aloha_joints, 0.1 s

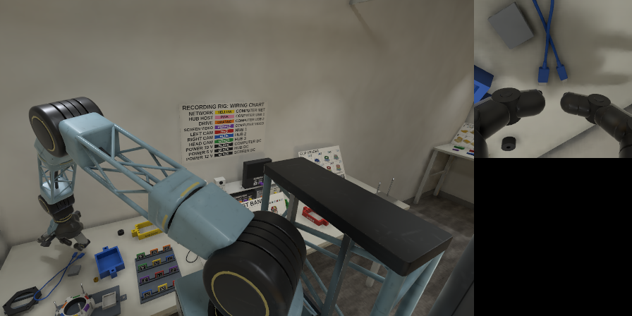R joints 56 67 -7 75 1 25 -18, 474 -752 882, 4 -24 -97, 76 -62 18, 15, tips 0 -20 158, 30 124 157, 0 18 160, -30 125 156. Torso joints 692. Base. Camera 229 223 1636, -44 -81 -39, -89 46 5
[0.970, 1.175, -0.114, 1.304, 0.015, 0.440, -0.316, 0.10, 0.000, -0.020, 0.158, 0.030, 0.124, 0.157, 0.000, 0.018, 0.160, -0.030, 0.125, 0.156, 0.692, 0.000, 0.000, 0.000]

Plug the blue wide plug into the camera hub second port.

[1.032, 1.190, -0.039, 1.287, -0.008, 0.450, -0.421, 0.10, 0.000, -0.021, 0.158, 0.030, 0.125, 0.156, 0.000, 0.019, 0.160, -0.030, 0.125, 0.156, 0.691, 0.000, 0.000, 0.000]
